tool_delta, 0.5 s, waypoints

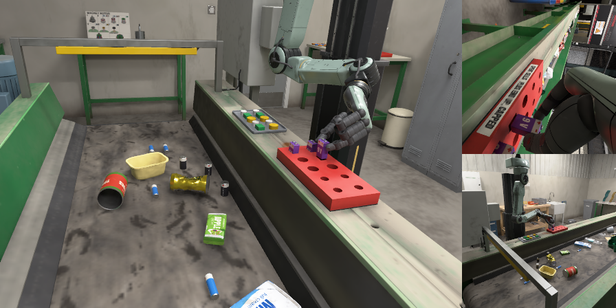R 263 314 795, -78 56 -27, 34 1 -94, 13, tips 21 33 149, 21 76 151, 8 53 81, -13 50 72. Base. Camera 590, 2 41 91, 100 -5 0

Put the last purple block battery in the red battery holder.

R501500501500500500498t500502500i500498500m500500500r500500499 B500500500
